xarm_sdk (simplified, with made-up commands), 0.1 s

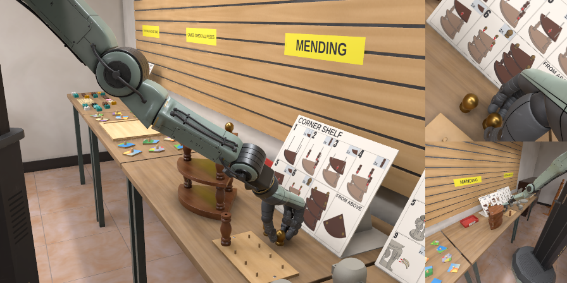R 238 -615 30, 0 0 -100, 66 -75 1, 22, tips 20 36 148, 31 77 149, 8 77 149, -13 52 68. Base. Camera -750 -599 576, 95 16 -29, 16 -99 0
arm.set_servo_cartesian([238.2, -614.7, 29.9, 179.7, 0.0, 41.2])
arm.set_gripper_position(162)
arm.move_thumb(19.5, 35.9, 148.1)
arm.move_index(31.1, 77.1, 149.2)
arm.move_middle(7.7, 76.8, 149.1)
arm.move_ring(-13.3, 52.1, 67.7)
base.move(0.0, 0.0, 0.0)

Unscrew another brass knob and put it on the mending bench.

arm.set_servo_cartesian([238.3, -614.2, 29.4, 179.8, 0.0, 41.3])
arm.set_gripper_position(203)
arm.move_thumb(19.5, 31.3, 148.0)
arm.move_index(31.1, 81.6, 149.2)
arm.move_middle(7.7, 81.4, 149.1)
arm.move_ring(-13.3, 51.6, 68.7)
